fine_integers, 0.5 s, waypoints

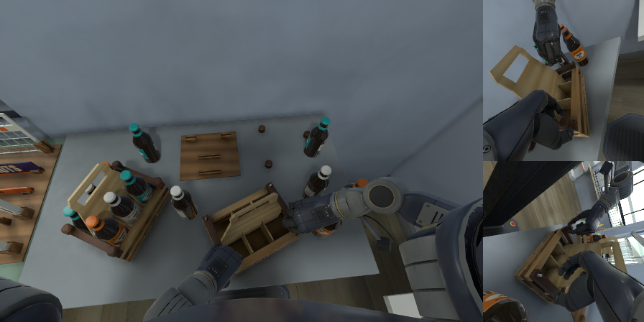R 267 -179 147, 40 11 -91, -36 93 -5, 30, tips 15 24 125, 24 69 125, 6 69 125, -10 40 66, -22 39 60. L 159 15 113, 3 -2 -100, -74 67 -4, 11, tips 16 -28 124, 15 -65 125, 7 -43 71, -10 -41 64, -21 -40 58. Base. Head -6 60. Camera 97 -8 772, 50 -5 -87, -10 -99 0
26738,-17892,14673,-5165,26635,407,2980,1500,2440,12465,2363,6934,12519,596,6906,12508,-965,4041,6641,-2155,3901,5992,15865,1543,11275,-12730,28524,-485,1099,1649,-2825,12408,1511,-6502,12500,655,-4345,7123,-966,-4108,6402,-2129,-3969,5808,0,0,0,-1003,10496

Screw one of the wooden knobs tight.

26741,-17885,14674,-5167,26640,400,2996,1517,2449,12466,2358,6877,12517,593,6913,12505,-968,4046,6559,-2129,3905,5947,15874,1534,11289,-12731,28522,-488,0,942,-4197,12090,2175,-5213,12099,644,-4362,7069,-967,-4108,6368,-2103,-3971,5772,6,4,0,-1016,10489
